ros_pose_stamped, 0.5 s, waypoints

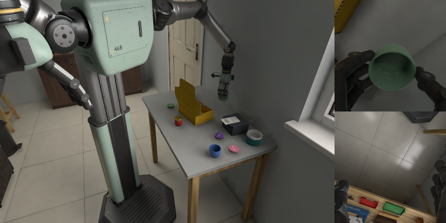R 412 -438 606, 0 0 -100, 0 100 0, 126, tips 0 -75 145, 23 74 147, 0 74 147, -23 74 147. L 243 686 145, 0 0 -100, -26 97 0, 66, tips 0 45 145, 23 -31 147, 0 -39 147, -23 -31 147. Base. Camera 770 -519 788, -56 64 -53, 77 64 -3
right_pose: {position: {x: 0.4121, y: -0.4383, z: 0.6061}, orientation: {x: 0.000, y: -1.000, z: 0.000, w: 0.001}}
right_gripper: {position: 0.1261}
right_thumb: {thumb_x: 0.0000, thumb_y: -0.0753, thumb_z: 0.1451}
right_index: {index_x: 0.0230, index_y: 0.0736, index_z: 0.1467}
right_middle: {middle_x: 0.0000, middle_y: 0.0736, middle_z: 0.1467}
right_ring: {ring_x: -0.0230, ring_y: 0.0736, ring_z: 0.1467}
left_pose: {position: {x: 0.2433, y: 0.6859, z: 0.1446}, orientation: {x: 0.129, y: -0.992, z: 0.000, w: 0.002}}
left_gripper: {position: 0.0659}
left_thumb: {thumb_x: 0.0000, thumb_y: 0.0448, thumb_z: 0.1451}
left_index: {index_x: 0.0230, index_y: -0.0314, index_z: 0.1467}
left_middle: {middle_x: 0.0000, middle_y: -0.0388, middle_z: 0.1466}
left_ring: {ring_x: -0.0230, ring_y: -0.0312, ring_z: 0.1467}
base: {forward: 0.0000, left: 0.0000, turn_left: 0.000}

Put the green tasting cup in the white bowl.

right_pose: {position: {x: 0.4114, y: -0.4385, z: 0.6063}, orientation: {x: 0.000, y: -1.000, z: 0.000, w: 0.000}}
left_pose: {position: {x: 0.3980, y: 0.5812, z: 0.1449}, orientation: {x: 0.062, y: -0.998, z: 0.001, w: -0.002}}
left_gripper: {position: 0.0514}
left_thumb: {thumb_x: 0.0000, thumb_y: 0.0238, thumb_z: 0.1421}
left_index: {index_x: 0.0230, index_y: -0.0195, index_z: 0.1439}
left_middle: {middle_x: 0.0000, middle_y: -0.0283, middle_z: 0.1456}
left_ring: {ring_x: -0.0230, ring_y: -0.0197, ring_z: 0.1445}
